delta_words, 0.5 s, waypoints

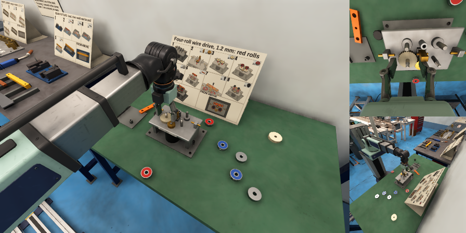R -42 434 425, 0 100 0, 85 0 -52, 55. Base. Camera 546, -2 72 69, 100 2 0

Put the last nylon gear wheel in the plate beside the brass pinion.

R up 46 tipaway 0 B500500500
